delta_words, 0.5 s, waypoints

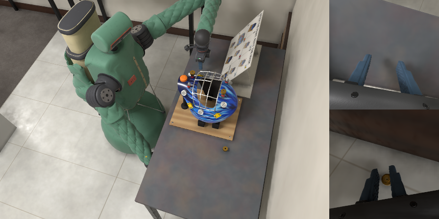R 370 1995 671, 74 64 20, 26 0 -96, 20. L 97 1253 1083, 0 100 0, 31 0 95, 48. Base. Camera 2044, -8 85 53, 100 10 0

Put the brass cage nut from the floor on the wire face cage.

R right 1 down 24 tipaway 0 L right 0 tipaway 0 B500500500
